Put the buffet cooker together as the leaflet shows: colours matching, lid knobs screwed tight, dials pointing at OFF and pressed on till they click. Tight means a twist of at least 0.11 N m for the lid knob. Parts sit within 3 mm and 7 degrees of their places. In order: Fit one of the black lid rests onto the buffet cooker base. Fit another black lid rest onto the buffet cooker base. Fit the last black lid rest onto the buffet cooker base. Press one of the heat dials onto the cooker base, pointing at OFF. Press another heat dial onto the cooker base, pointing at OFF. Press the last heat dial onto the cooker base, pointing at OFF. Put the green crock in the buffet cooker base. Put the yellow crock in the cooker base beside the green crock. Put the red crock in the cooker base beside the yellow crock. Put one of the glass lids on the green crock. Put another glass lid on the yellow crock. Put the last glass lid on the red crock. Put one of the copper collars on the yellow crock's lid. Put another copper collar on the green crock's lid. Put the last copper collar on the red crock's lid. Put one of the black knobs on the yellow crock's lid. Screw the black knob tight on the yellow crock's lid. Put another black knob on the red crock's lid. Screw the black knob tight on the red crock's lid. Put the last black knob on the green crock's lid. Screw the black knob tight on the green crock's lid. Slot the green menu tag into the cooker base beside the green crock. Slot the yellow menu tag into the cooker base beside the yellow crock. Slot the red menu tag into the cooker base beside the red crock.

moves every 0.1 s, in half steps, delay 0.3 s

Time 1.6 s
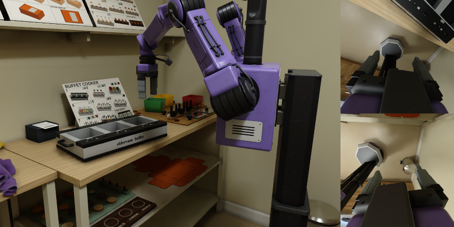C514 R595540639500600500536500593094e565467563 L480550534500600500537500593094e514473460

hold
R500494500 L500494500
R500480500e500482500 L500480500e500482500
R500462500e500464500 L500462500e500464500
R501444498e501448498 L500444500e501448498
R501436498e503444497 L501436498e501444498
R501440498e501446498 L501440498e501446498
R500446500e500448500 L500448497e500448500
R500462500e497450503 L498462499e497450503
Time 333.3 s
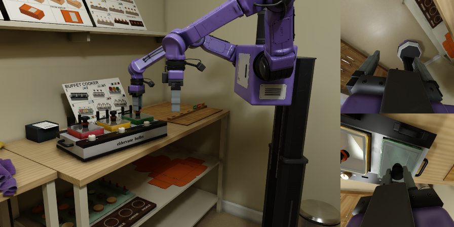C514 R460582608500600500549500587032e534490624 L508552486500600500500500600094e581460469

R500500500500548500500
R500500500500546500500
R500500500500546500500
R500500500500546500500
R500500500500546500500
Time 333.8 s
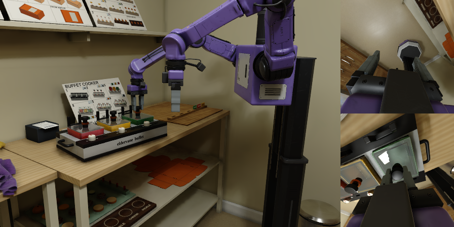C514 R460582608500600500585500553032e534490621 L508552486500600500500500600094e581460469

R500500500500546500500
R500500500501546498500
R500500500501546498500
R500500500501546498500
R502500501500546500500
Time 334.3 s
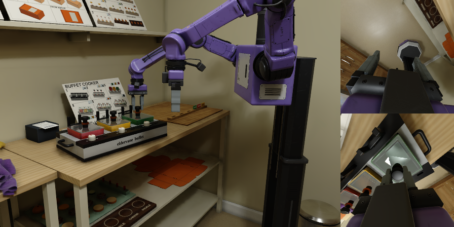C514 R460582608500600500598500522032e535490619 L508552486500600500500500600094e581460469

R502500501500548500500
R500500500500548500500
R500500500500546500500
R500500500500538500500
R500500500500496500500
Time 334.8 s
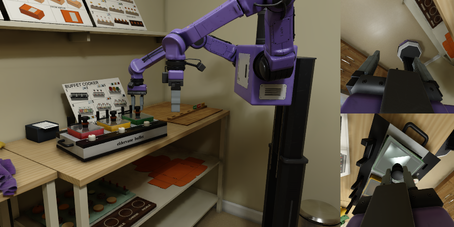C514 R460582608500600500599500489032e535490617 L508552486500600500500500600094e581460469

hold
hold
hold
hold
R502500501500496500500
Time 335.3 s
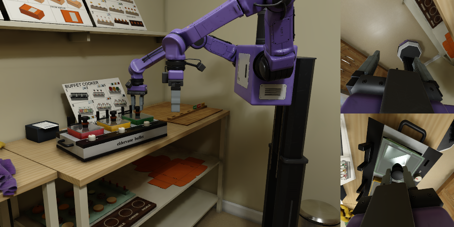C514 R460582608500600500599500484032e535490617 L508552486500600500500500600094e581460469

R502500501501494498500
hold
R500500500501496498514
hold
hold
hold
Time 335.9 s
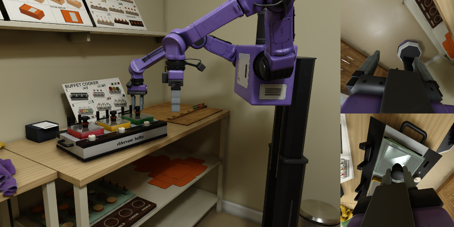C514 R460582609500600500599500486038e535490617 L508552486500600500500500600094e581460469

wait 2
R502500501500500500460
R500500500500500500460
R500498500499500502460
R500498500500500500490
R500498500497502500490
